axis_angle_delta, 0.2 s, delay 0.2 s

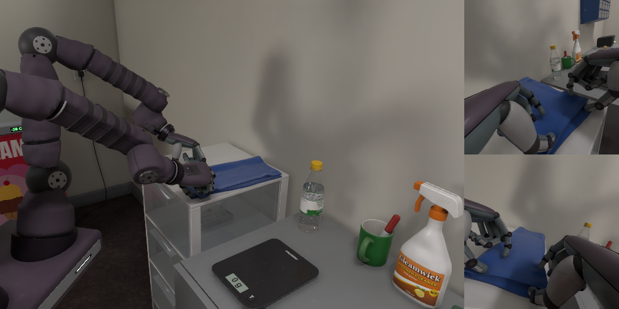R 465 309 23, 2 52 -85, 82 48 31, 20, tips 16 16 139, 15 69 141, 6 35 79, -9 32 70, -22 32 63. L 412 402 25, 28 -36 -89, -94 -28 -19, 21, tips 15 -16 140, 15 -68 140, 6 -35 80, -9 -32 70, -22 -32 63. Camera 705 -570 509, -15 91 -38, 99 17 2

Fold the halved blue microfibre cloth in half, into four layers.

right position: 0.0 0.0 -0.2; rotation: 0.11 0.97 0.22 0.1; gripper: 2.2; thumb: 0.0 0.0 0.0; index: 0.0 -0.1 0.0; middle: 0.0 0.0 0.0; ring: 0.0 0.0 0.0; little: 0.0 0.0 0.0
left position: -0.8 1.0 -0.1; gripper: 2.2; thumb: 0.0 0.1 0.0; index: 0.0 0.0 0.0; middle: 0.0 0.0 0.0; ring: 0.0 0.0 0.0; little: 0.0 0.0 0.0
